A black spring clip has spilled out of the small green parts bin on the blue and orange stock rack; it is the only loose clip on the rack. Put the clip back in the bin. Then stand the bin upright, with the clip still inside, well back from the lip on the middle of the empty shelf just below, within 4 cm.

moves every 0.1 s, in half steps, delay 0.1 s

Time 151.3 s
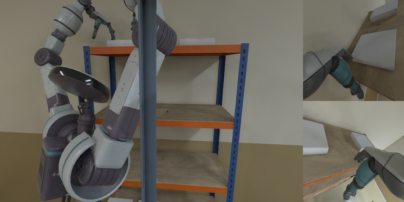C512 R490457498500600500578500562119t521487652i530630654m506630655e502479404 L417456575500600500421500439119t521514652i530370654m506370654e341495530

hold
Ri499500500m500498500
Ri497500500m500476498
Ri494500500m501446482
Ri493500499m502433454
Rm502451448
Rm502478462
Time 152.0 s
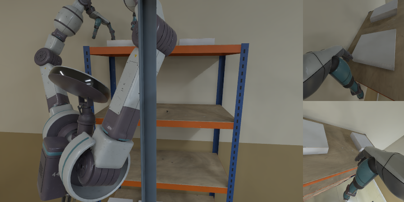C512 R490457498500600500578500562086t521486652i523626654m507560613e502479404 L417456575500600500421500439119t521514652i530370654m506370654e341495530

hold
Rm501498492
Ri499499500m500500495
R504504488504496502500t500503501i499496500
R514508468507490508500t500507501i500493500
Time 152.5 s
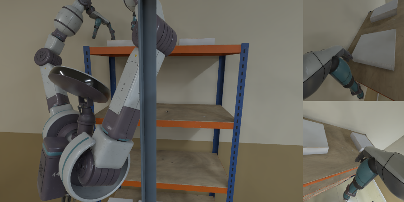C512 R489457498500600500577500563081t521487652i521621655m508554594e503480402 L417456576500600500421500439119t521514652i530370654m506370654e341495530

R528522446512484512500t500510501i500493499m500500499
R539538432514480512500t500511501i500493499
R543560428514482512500t500510500i500493499
R542578433512484512500t500510500i500492500e597570405
R536592448510486508500t500511500i500490496e587572411
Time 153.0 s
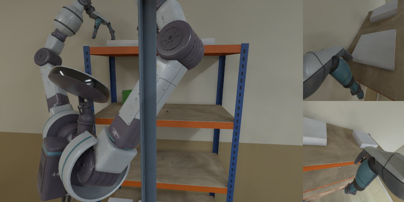C512 R498469483490599511567499574058t522503653i522609655m508554593e525492382 L418456575500600500421500439119t521514652i530370654m506370654e341495530

R530598461506490506500t500510499i501489491e575572423
R527602475504492502500t500510493i502490485e565570438
R527604486501494502500t502510486i503491484e558568449
R529606499500496500500t502510483i502491490e549562461
R531606512500496500500t502506487i502491496e542556468
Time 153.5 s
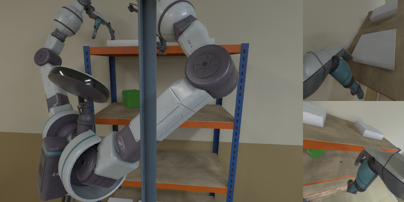C512 R504493477488598514563497578034t523519644i524593637m508554593e539507368 L417456575500600500421500439119t521514652i530370654m506370654e341495530

R530606526499498498500t500507492i501491499
R527600537500500496500t500508497i501495500
R524596548t500510499i500497500
R522594557498500497500t500500501i500497499m500500499e522524517
R523590561497502495500t501506497i502490496m500500497
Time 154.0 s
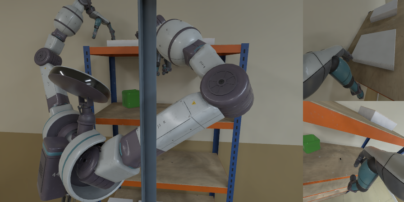C512 R512522487490599513562496579017t524531634i526583635m508554593e550520367 L417456575500600500421500439119t521514652i530370654m506370654e341495530

R522588564498502492500t500500499i500501500m500500501
R522586568499502494500t500504499i499503501m500500501
R524584572499502494500t500501501e518516550
R525580573499500494500e514512550
R524576574499500494500e511510554
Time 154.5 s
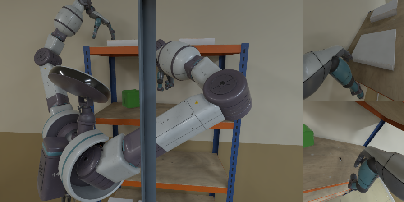C512 R518544505496599510562495578014t524534633i526583635m508554593e554524379 L417456575500600500421500439119t521514652i530370654m506370654e341495530

R523568573
R519562568500502496500
R517550560500502496500
R515542552500500496500
R512526535
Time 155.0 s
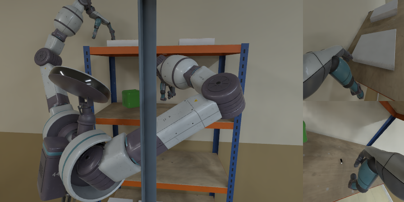C512 R523559521499600508563494578014t524534633i526583635m508554593e557527392 L417456575500600501421500439119t521514652i530370654m506370654e341495530

R507512515
hold
hold
R499500498500500500500
hold
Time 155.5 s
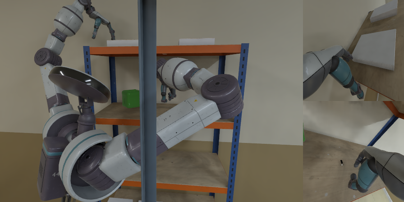C512 R524560523500600509562493578014t524534633i526583635m508554593e557527394 L417456575500600501421500439119t521514652i530370654m506370654e341495530

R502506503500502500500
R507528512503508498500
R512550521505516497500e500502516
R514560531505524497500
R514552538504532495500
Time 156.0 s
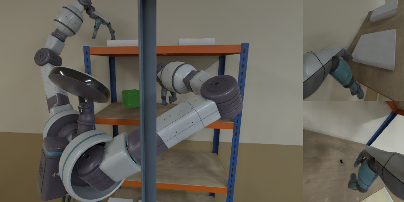C512 R526567526502599511568491573014t524534633i526583635m508554593e557528396 L417456575500600500421500439119t521514652i530370654m506370654e341495530

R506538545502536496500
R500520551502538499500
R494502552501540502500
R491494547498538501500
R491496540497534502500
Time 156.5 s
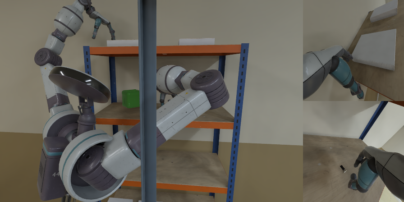C512 R526573539505599511589491544014t524534633i526583635m508554593e550523416 L417456576500600500421500439119t521514652i530370654m506370654e341495530

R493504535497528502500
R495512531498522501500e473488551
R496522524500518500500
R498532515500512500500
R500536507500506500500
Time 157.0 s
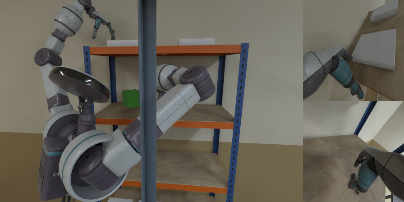C512 R525576546505600508596493527014t524534633i526583635m508554593e545521428 L417456576500600500421500439119t521514652i530370654m506370654e341495530

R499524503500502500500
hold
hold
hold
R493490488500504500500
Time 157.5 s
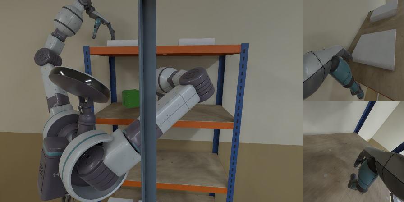C512 R525580546506600508597493525014t524534633i526583635m508554593e545522430 L417456575500600500421500439119t521514652i530370654m506370654e341495530

R486482476500508500500
R479482468500510500500
R476490463500510500500
R477498465500510500500
R482506469500508500500
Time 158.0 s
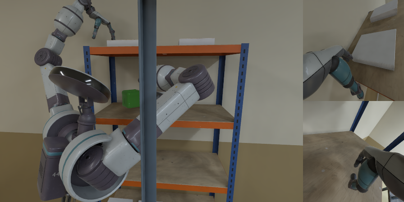C512 R520577538506599508598492517014t524534633i526583635m508554593e544519427 L417456575500600500421500439119t521514652i530370654m506370654e341495530

R484514477498508501500
R489516481498506501500
R494510490
R498504497
hold
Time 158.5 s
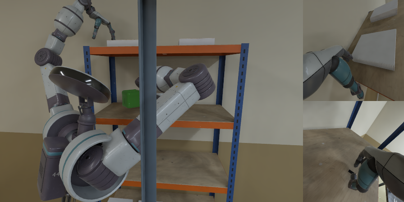C512 R518580534506599508599493513014t524534633i526583635m508554593e544519426 L417456576500600500421500439119t521514652i530370654m506370654e341495530

hold
hold
R500506500
R497510499
R497512499
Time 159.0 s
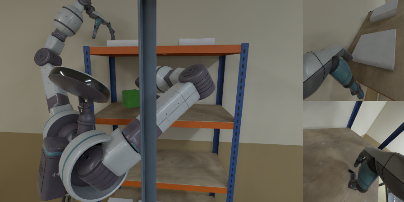C512 R517581534506600508599493513014t524534633i526583635m508554593e544519427 L417456575500600500421500439119t521514652i530370654m506370654e341495530

R497510499
R500510500
R500510500
R500510500
R500508500e497496499
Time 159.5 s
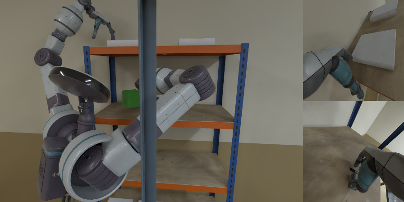C512 R517584534506600508599493513014t524534633i526583635m508554593e544520427 L417456575500600500421500439119t521514652i530370654m506370654e341495530

R500500500e500500500
hold
hold
hold
hold
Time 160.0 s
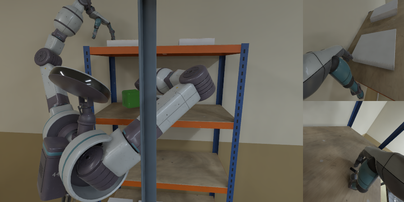C512 R517584534506600507599493513014t524534633i526583635m508554593e544520427 L417456575500600500421500439119t521514652i530370654m506370654e341495530

hold
R500500500
Rt500503500i501497500
Rt500505500i501495500
hold
Ri500495500
Ri500495500
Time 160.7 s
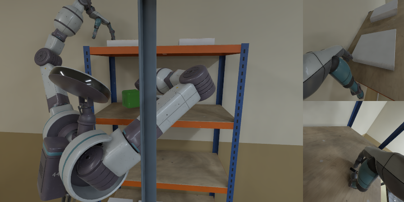C512 R517584534506600508599493513008t524538633i527579635m508554593e544520427 L417456575500600500421500439119t521514652i530370654m506370654e341495530

hold
Rt500502500i501495500
Rt500503500i501495500
Rt500504500
Rt499504500i500495500
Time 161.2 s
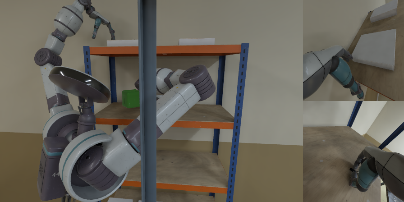C512 R517584534506600508599493513001t524541633i527571635m508554593e544520427 L417456575500600500421500439119t521514652i530370654m506370654e341495530

Rt499500500i500499500
R500502500t500502499i500498499m500500498
R500504500i501498498m500499496
Rt501504498i501496498
Rt501504499m500500496
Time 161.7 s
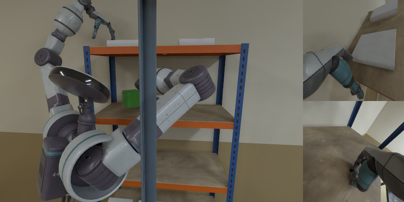C512 R517584534506600508599493513000t524541633i527570636m509554591e544520427 L417456575500600500421500439119t521514652i530370654m506370654e341495530

R500504500m500500496
Rm500500496
hold
Rm500501498
hold
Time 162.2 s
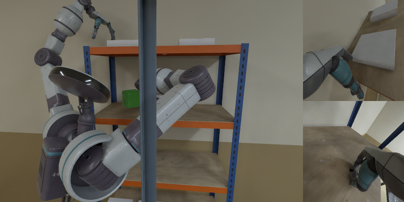C512 R517584534506600508599493513000t524542633i528570636m509554584e545520427 L417456575500600500421500439119t521514652i530370654m506370654e341495530

hold
R497490502500498500500
R492480502500496500500
R480472505499488503500
R469476507499482505500
R454480509498474508500
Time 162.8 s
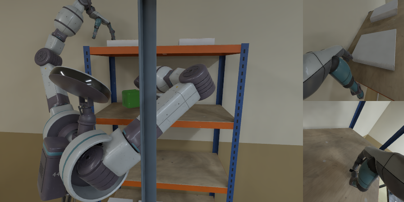C512 R514580535505600507598494519001t524541634i528570636m509555584e544519427 L417456576500600500421500439119t521514652i530370654m506370654e341495530

R444486512496466509500
R435492516496460512500
R428496520497456514500
R424494525498452513500
R425490526503450512500
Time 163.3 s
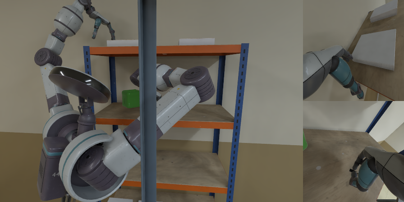C512 R498577538494600504587504549000t524541634i528570636m509555584e545521428 L417456575500600500421500439119t521514652i530370654m506370654e341495530

R431480529509450511500e515524505
R440472532513452511500
R449462535520454509500
R455454538524454509500
R465450539527456507500
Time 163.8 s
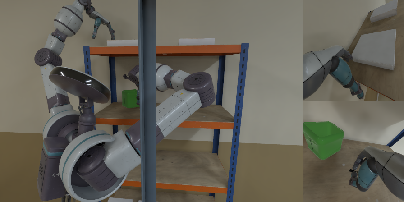C512 R480569548483598510555501584000t524541634i528570636m509555584e549529431 L417456575500600501421500439119t521514652i530370654m506370654e341495530

R472446543530460508500
R476444545535462507500
R478442548536462506500
R477442556537464503500
R474444565539468502500e508542525
